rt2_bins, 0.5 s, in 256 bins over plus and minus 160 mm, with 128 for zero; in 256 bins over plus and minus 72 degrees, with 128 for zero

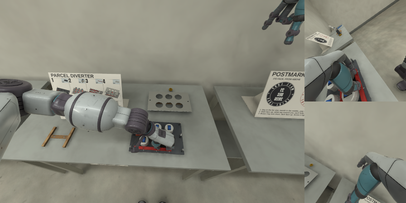R 669 -466 491, 0 0 -100, 100 0 0, 85, tips 21 -14 152, 22 129 153, 8 54 93. L 350 -44 44, 0 -1 -100, 1 100 -1, 15, tips 21 -34 153, 23 -83 155, 9 -55 82. Base. Head 3 50. Camera 145 3 661, 64 3 -77, 4 -100 0

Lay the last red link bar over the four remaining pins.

0 128 128 128 128 128 128 73 128 128 128 128 128 128 128 128 128 128 128 151 128 128 128 212 128 128 129 128 129 129 127 128 133 128 128 128 128 128
